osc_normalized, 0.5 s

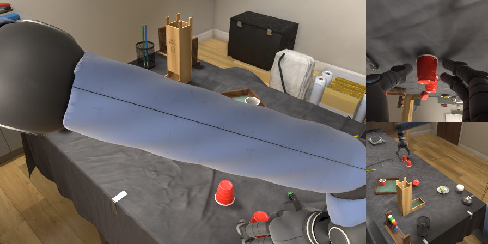R 690 -866 31, 22 61 -76, -94 34 0, 58, tips 0 -41 176, 15 39 178, -15 39 178. Camera 275 -1026 623, 58 56 -60, 69 -72 -1

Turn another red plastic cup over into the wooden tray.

[0.008, 0.017, -0.002, 0.000, 0.000, 0.000, 0.38, 0.000, 0.029, 0.000, 0.000, -0.027, 0.001, 0.000, -0.025, 0.000]
